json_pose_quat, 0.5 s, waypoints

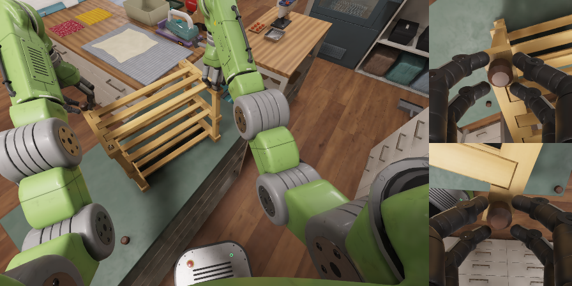R 640 -123 350, 0 0 -100, 74 -67 0, 23, tips 19 -19 147, 18 19 146, -18 19 147, -18 -19 146. L 620 326 349, 0 0 -100, 21 -98 0, 22, tips 19 19 147, 18 -19 147, -18 -19 146, -18 19 147. Base. Camera 105 -12 801, 54 -10 -84, -19 -98 0
{"right": {"position": [0.640, -0.123, 0.350], "rotation": [0.001, -0.914, -0.405, 0.002], "gripper": 0.023, "thumb": [0.019, -0.019, 0.147], "index": [0.018, 0.019, 0.146], "middle": [-0.018, 0.019, 0.147], "ring": [-0.018, -0.019, 0.146]}, "left": {"position": [0.620, 0.326, 0.349], "rotation": [0.001, 0.995, 0.103, -0.001], "gripper": 0.022, "thumb": [0.019, 0.019, 0.147], "index": [0.018, -0.019, 0.147], "middle": [-0.018, -0.019, 0.146], "ring": [-0.018, 0.019, 0.147]}, "base": [0.000, 0.000, 0.000]}

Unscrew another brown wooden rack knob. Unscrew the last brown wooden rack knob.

{"right": {"rotation": [-0.002, -0.907, -0.421, -0.001], "gripper": 0.007, "thumb": [0.019, -0.011, 0.147], "index": [0.018, 0.011, 0.147], "middle": [-0.018, 0.010, 0.147], "ring": [-0.018, -0.012, 0.146]}, "left": {"rotation": [0.002, 0.993, 0.121, -0.001], "gripper": 0.005, "thumb": [0.019, 0.008, 0.147], "index": [0.018, -0.011, 0.147], "middle": [-0.018, -0.011, 0.147], "ring": [-0.018, 0.010, 0.147]}}
